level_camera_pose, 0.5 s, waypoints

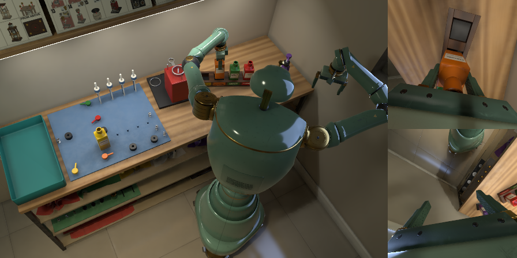R 683 1265 1086, 0 100 0, -94 0 33, 110. L 211 1504 1460, 8 99 -7, -4 7 100, 55. Base. Camera 2451, 3 83 55, 100 -4 0
R671816522500600500406500533110 L553876615508599493496507600055 B500500500

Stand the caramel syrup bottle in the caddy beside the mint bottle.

L551878616510599491496509599045
